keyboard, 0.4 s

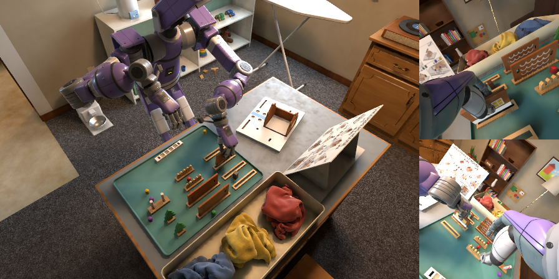R -148 723 723, 0 100 0, 79 0 -61, 41, tips 15 19 124, 21 75 126, 4 75 126, -13 75 122. L 59 925 712, -10 99 -10, -66 0 75, 3, tips 15 -38 124, 23 -56 125, 6 -56 125, -10 -42 57. Base. Camera 1816, 0 76 65, 100 1 0

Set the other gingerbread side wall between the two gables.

L> d26 r40 w15 q8 j1 x2
